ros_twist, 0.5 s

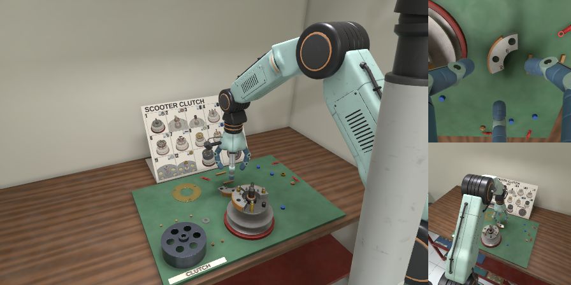R 519 74 118, -1 0 -100, 88 -48 -1, 65, tips 0 -41 146, 35 20 146, -35 20 146. Base. Camera -172 471 654, 79 -38 -48, -42 -91 1

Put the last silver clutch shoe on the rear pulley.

twist: {linear: {x: 0.012, y: -0.003, z: -0.076}, angular: {x: 0.01, y: 0.00, z: 0.00}}
gripper: {position: 0.066}
thumb: {thumb_x: 0.000, thumb_y: 0.000, thumb_z: 0.000}
index: {index_x: 0.000, index_y: 0.000, index_z: 0.000}
middle: {middle_x: 0.000, middle_y: 0.000, middle_z: 0.000}
cmd_vel: {linear: {x: 0.000, y: 0.000}, angular: {z: 0.000}}
